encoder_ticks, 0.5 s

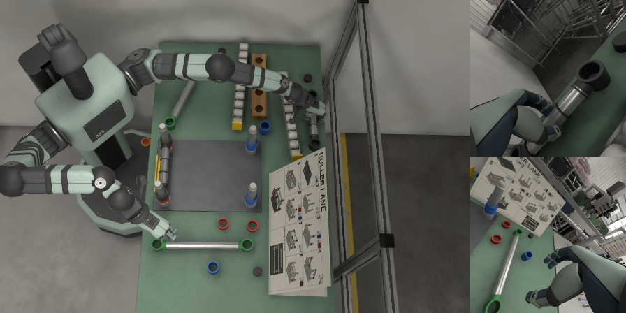R joints 148 24 54 96 52 -20 -29, 540 -103 243, 0 0 -100, 97 26 0, 54, tips 13 6 105, 20 73 106, 5 72 106, -9 34 55. L joints 122 24 -36 70 -11 -13 20, 555 591 23, 0 0 -100, -70 -71 0, 23, tips 13 -21 105, 20 -56 106, 5 -56 105, -9 -34 54. Torso joints 655. Base. Camera 914 -200 1656, -26 27 -93, 69 72 2
3727,2316,2666,3137,2645,1825,1722,54,13,6,105,20,73,106,5,72,106,-9,34,55,3439,2316,1641,2843,1927,1897,2272,23,13,-21,105,20,-56,106,5,-56,105,-9,-34,54,655,0,0,2048

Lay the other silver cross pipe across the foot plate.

3728,2317,2666,3139,2645,1825,1722,54,13,6,105,20,73,106,5,72,106,-9,34,55,3490,2301,1622,2851,1924,1857,2263,7,15,-44,97,18,-43,101,4,-44,101,-9,-34,50,655,0,0,2048
